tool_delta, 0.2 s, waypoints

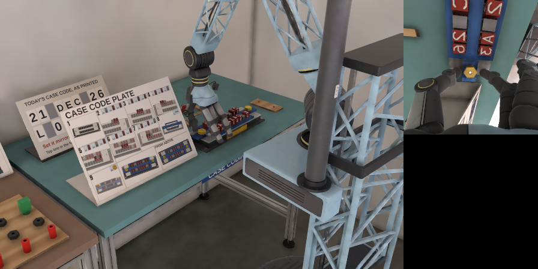R -2 763 1452, 3 100 -3, 75 -4 -66, 41, tips 0 -33 176, 30 106 171, 0 31 178, -30 110 169. Base. Camera 830, 0 48 88, 100 0 0

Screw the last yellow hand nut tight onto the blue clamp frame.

R500500500500500500502t500499500i500516489m500501500r500512491 B500500500
